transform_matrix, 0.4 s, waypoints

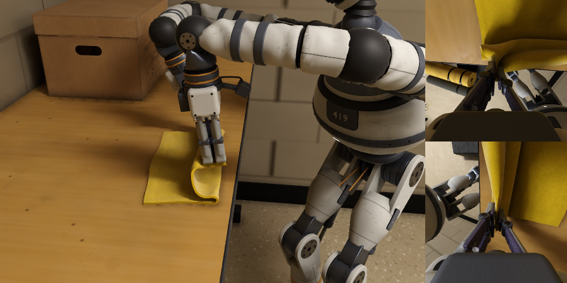R 322 -225 67, -33 28 -90, 69 -58 -43, 4. L 462 -18 97, -11 9 -99, -64 -77 0, 4. Camera 901 547 494, -54 -70 -46, -79 61 0
right matrix: 0.642 0.692 -0.331 0.322 0.767 -0.577 0.281 -0.225 0.004 -0.434 -0.901 0.067; gripper: 0.004
left matrix: 0.761 -0.639 -0.109 0.462 -0.633 -0.769 0.087 -0.018 -0.139 0.003 -0.990 0.097; gripper: 0.004

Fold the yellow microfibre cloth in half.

right matrix: 0.642 0.617 -0.454 0.332 0.767 -0.515 0.384 -0.234 0.003 -0.595 -0.804 0.054; gripper: 0.000
left matrix: 0.764 -0.637 -0.107 0.474 -0.631 -0.771 0.087 -0.027 -0.138 0.001 -0.990 0.075; gripper: 0.002
